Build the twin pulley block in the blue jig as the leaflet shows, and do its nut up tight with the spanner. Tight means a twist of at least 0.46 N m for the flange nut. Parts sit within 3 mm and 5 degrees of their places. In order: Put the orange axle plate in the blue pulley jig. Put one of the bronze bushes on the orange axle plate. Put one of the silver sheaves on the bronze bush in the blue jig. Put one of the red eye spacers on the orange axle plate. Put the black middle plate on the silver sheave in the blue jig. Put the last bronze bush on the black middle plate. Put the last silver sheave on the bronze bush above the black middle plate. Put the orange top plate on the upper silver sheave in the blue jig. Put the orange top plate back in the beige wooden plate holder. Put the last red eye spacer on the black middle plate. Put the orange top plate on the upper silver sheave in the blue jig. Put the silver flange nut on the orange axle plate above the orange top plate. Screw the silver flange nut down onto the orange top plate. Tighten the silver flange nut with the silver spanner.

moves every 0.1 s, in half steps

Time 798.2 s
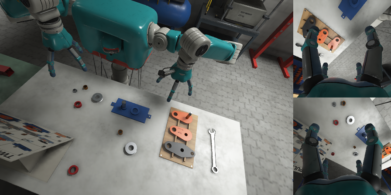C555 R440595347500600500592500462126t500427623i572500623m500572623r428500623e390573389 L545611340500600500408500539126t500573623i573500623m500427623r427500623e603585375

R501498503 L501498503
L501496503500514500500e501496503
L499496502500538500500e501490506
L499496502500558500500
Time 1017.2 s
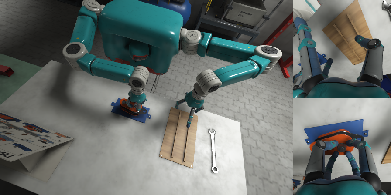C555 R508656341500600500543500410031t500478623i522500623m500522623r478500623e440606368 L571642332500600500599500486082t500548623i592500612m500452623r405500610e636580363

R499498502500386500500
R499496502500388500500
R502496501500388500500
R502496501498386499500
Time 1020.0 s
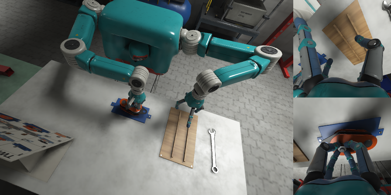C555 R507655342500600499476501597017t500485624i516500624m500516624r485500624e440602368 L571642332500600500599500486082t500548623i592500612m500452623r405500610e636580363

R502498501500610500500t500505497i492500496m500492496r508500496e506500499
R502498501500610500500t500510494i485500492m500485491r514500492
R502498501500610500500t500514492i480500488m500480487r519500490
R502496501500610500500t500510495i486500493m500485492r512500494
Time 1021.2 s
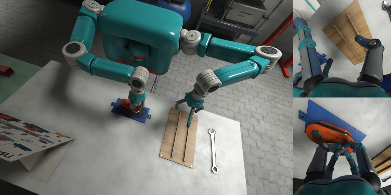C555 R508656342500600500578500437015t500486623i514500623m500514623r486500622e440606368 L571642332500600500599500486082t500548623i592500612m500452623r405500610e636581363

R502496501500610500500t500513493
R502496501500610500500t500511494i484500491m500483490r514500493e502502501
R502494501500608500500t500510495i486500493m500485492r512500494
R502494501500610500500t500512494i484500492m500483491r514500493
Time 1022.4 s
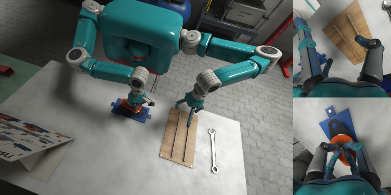C555 R507656341501600500400501496015t500486623i514500623m500514623r486500623e441613369 L571642332500600500599500486082t500548623i592500612m500452623r405500610e636581363

R499496502500522500500t500511494i485499492m501483490r513499493
Rt500510495i487499493m501485492r511499495
Rm501484491r512499494
R502494501500498500500t500508495i489499494m500487493r510499495
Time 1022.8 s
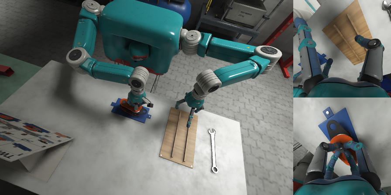C555 R507656341500600500400500500015t500486623i514500623m500514623r486500623e441614369 L571642332500600500599500486082t500548623i592500612m500452623r405500610e636581363

R502494501500494500500t500503498i496500498m500496498r504500498
R501494503500482500500t500499500i501500500m500501500r499500500
R501494503500444500500t500498500i502500500m500502500r498500500
R500496500499404502500t500497500i503500500m500503500r497500500
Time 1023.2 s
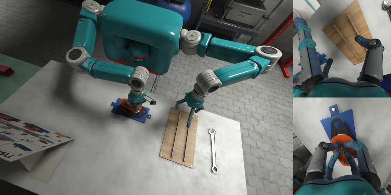C555 R507656341500600500405500470019t500484623i517500624m500516623r484500623e441613369 L571642332500600500599500486082t500548623i592500612m500452623r405500610e636581363

R499498502499388502500t500496500i503500499m500504499r496500499e495480497
R499498502500384500500t500495501i505500500m500505500r495500500
R500496500500384500500i504500500
R502496501500384500500t500497500
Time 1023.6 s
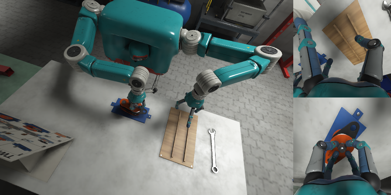C555 R508656341500600500462500407028t500479623i521500623m500521623r479500623e441609369 L571642332500600500599500486082t500548623i592500612m500452623r405500610e636580363

R502496501500384500500
R499496502500384500500t500499500
R499496502500384500500e497484498
R501496503500384500500
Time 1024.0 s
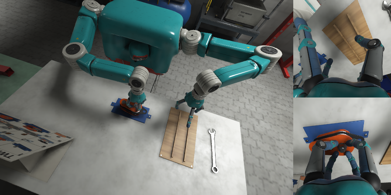C555 R508656341500600500537500407030t500478623i522500623m500521623r478500623e440607368 L571642332500600500599500486082t500548623i592500612m500452623r405500610e636580363

R502496501500384500500
R500496500500384500500
R500496500499384502500
R499496502499384502500
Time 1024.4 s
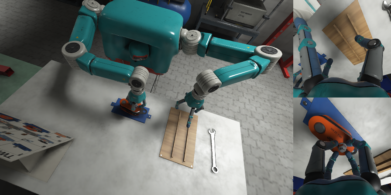C555 R508656342500600500598500480030t500478623i522500623m500521623r478500623e440605368 L571642332500600500599500486082t500548623i592500612m500452623r405500610e636580363

R501496503500384500500
R502498501500384500500
R502498501500384500500e501486498
R501496503499384502500
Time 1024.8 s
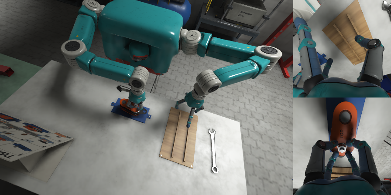C555 R508656342500600500584500554030t500478623i522500623m500521623r478500623e440603368 L571643332500600500599500486082t500548623i592500612m500452623r405500610e636580363

R499496502499384502500
R499496502500384500500
R500496500500384500500
R500496500500392500500
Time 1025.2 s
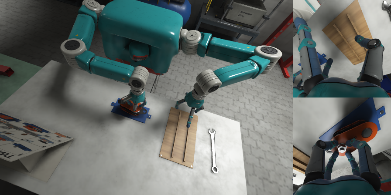C555 R507656342500600500502500600030t500478623i522500623m500521623r478500623e440602368 L571642332500600500599500486082t500548623i592500612m500452623r405500610e636580363

R501496503500434500500
R501496503500476500500
hold
hold
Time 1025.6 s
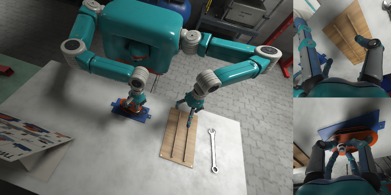C555 R507656342500600500482500598030t500478623i522500623m500521623r478500623e440602368 L571642332500600500599500486082t500548623i592500612m500452623r405500610e636580363

R500496500500506500500t500504500i496500500m500496500r504500500
R500496500500516500500t500505500i495500500m500495500r505500500
R502496501500530500500t500505500i495500500m500495500r505500500
R502496501500546500500t500505500i495500500m500494500r505500500
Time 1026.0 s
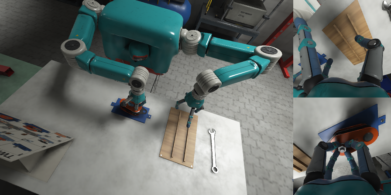C555 R507656342500600500499500600021t500483623i517500623m500517623r483500623e440602368 L571642332500600500599500486082t500548623i592500612m500452623r405500610e636580363

R501496503500570500500t500505500i495500500m500495500r505500500e497496501
R501498503500590500500t500505500i495500500m500494500r505500500
R499498502500600500500t500501499i497500499m500497499r503500499
R499498502500602500500t500506497i490500495m500490495r510500495
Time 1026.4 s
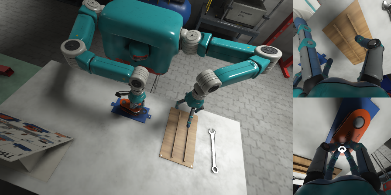C555 R507656342500600500562500578018t500485624i515500624m500515625r485500624e440602368 L571642332500600500599500486082t500548623i592500612m500452623r405500610e636580363

R502498501500600500500t500512493i484500490m500482489r516500490
R502496501500600500500t500515491i481500488m500478486r520500488
R502496501500602500500i482500490m500479488
R502496501500598500500t500514492i483500490m500480488r518500489e503498499
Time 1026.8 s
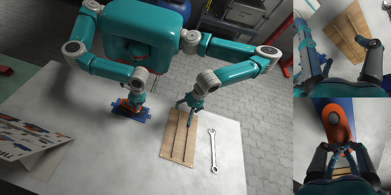C555 R508656342500600500597500523016t500485623i513500622m500514623r486500623e440604368 L571642332500600500599500486082t500548623i592500612m500452623r405500610e636580363

R502496501500574500500r518500490
R500498500500468500500i484500491
hold
hold
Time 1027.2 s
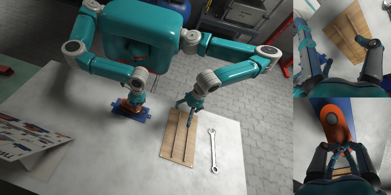C555 R508656342500600500598500519016t500485623i513500622m500514623r486500623e440604368 L571642332500600500599500486082t500548623i592500612m500452623r405500610e636580363

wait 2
R500494500t500508496i491500496m500489494r510500495
R500492500t500501500i499500500m500499500r501500500
R500484500t500499500i501500500m500501500r499500500
R500476500t500497500i502500500m500502500r498500500
R501476503t500496499i503500499m500503499r496500499
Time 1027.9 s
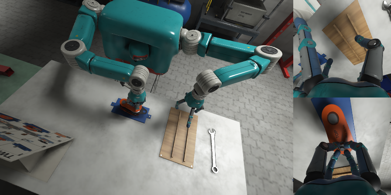C555 R508654342500600500598500519019t500483623i514500623m500516624r485500623e440602368 L571642332500600500599500486082t500548623i592500612m500452623r405500610e636580363

R501484503t500492500i508500500m500509500r492500500
R501490503t500490500i513500500m500512500r488500500
hold
hold
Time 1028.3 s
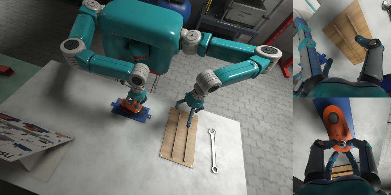C555 R508652342500600500598500520036t500475623i523500623m500524623r477500623e440601368 L571642332500600500599500486082t500548623i592500612m500452623r405500610e636580363

hold
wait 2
Rt500501499m500499499
Rt500505499i495500499m500493498r506500499
Rt500501500i498500500m500499500r501500500
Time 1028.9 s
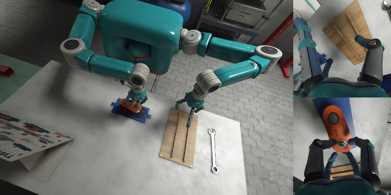C555 R508652342500600500598500520040t500473623i528500623m500527623r473500623e440601368 L571642332500600500599500486082t500548623i592500612m500452623r405500610e636580363

R500496500t500504499i494500498m500493498r506500498
R500494500t500499501i501500501m500502501r499500501
hold
R499490502
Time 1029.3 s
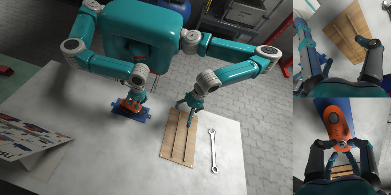C555 R508651342500600500598500520038t500474623i526500623m500525623r474500623e440601368 L571642332500600500599500486082t500548623i592500612m500452623r405500610e636580363

R499474502t500499500
R497456505
R480442511
R457434517
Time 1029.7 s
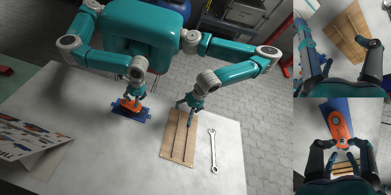C555 R505642343500600500598500520039t500474623i526500623m500526623r474500623e438597368 L571642332500600500599500486082t500548623i592500612m500452623r405500610e636580363

R430450527
R412474539e410486514
R403492542e399484523
R400498543e395494532
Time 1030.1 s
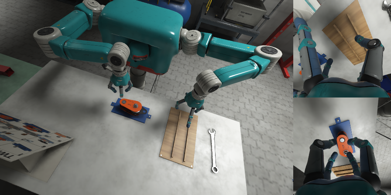C555 R488637350500600499598500520039t500474623i526500623m500526623r474500623e418593371 L571643332500600501599500486082t500548623i592500612m500452623r405500610e636580363

R402498544e404502538
R403496542
R404498541 L501498503
R401498541
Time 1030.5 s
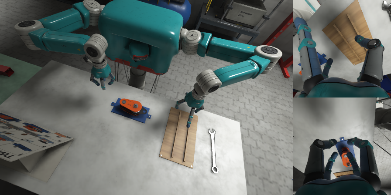C555 R463637360500600500598500520040t500474623i526500623m500526623r474500623e397594381 L571643332500600501599500486082t500548623i592500612m500452623r405500610e636580363

R400496543
R400494543
R403494542
R403494542
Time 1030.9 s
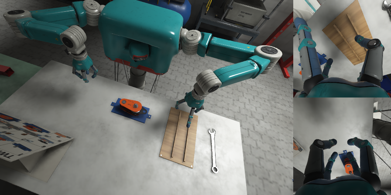C555 R441637369500600500598500520040t500474623i526500623m500526623r474500623e378594398 L571643332500600501599500486082t500548623i592500612m500452623r405500610e636580363

R403494542
R403494542
R407496540
R413502535
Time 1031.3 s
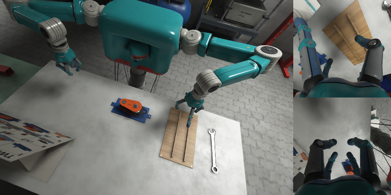C555 R420637377500600500598500520040t500474623i526500623m500526623r474500623e366591421 L571643332500600500599500486082t500548623i592500612m500452623r405500610e636580363

R441520522
R473536511
R492526502
R497508501499500502500
